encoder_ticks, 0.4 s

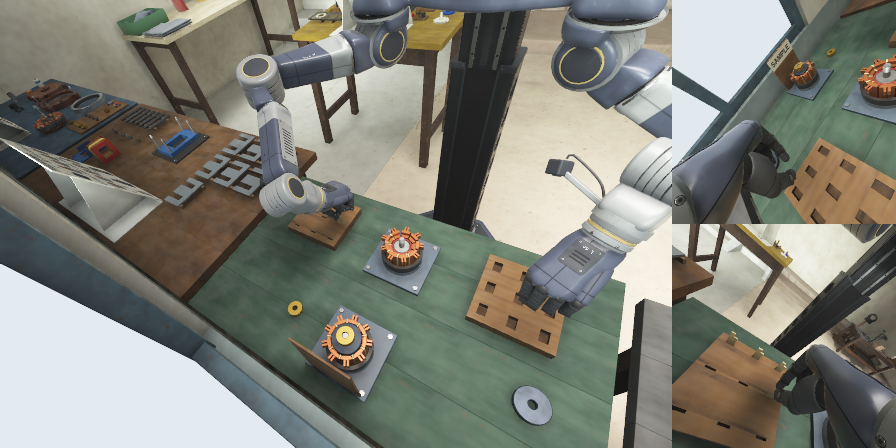R joints 32 88 -106 72 123 -104 -135, 403 -188 862, -9 1 -100, -99 11 9, 0, tips 15 40 124, 17 53 126, 7 44 66, -9 41 59, -21 41 53. L joints 73 64 -72 112 67 -78 5, 462 254 932, 0 0 -100, -91 43 0, 5, tips 15 -33 124, 16 -61 125, 7 -44 74, -10 -40 66, -22 -39 60. Torso joints 525. Base. Camera 780 165 1441, -46 -45 -77, -53 83 -17
2417,3053,841,2871,3448,863,516,0,15,40,124,17,53,126,7,44,66,-9,41,59,-21,41,53,2874,2777,1225,3322,2810,1163,2110,5,15,-33,124,16,-61,125,7,-44,74,-10,-40,66,-22,-39,60,525,0,0,2048

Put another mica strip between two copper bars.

2464,3091,878,2896,3513,869,616,0,16,49,122,18,44,123,7,45,65,-10,42,58,-21,41,53,2876,2773,1221,3322,2806,1166,2108,4,16,-33,124,16,-61,125,7,-44,74,-10,-40,66,-21,-39,60,528,0,0,2048
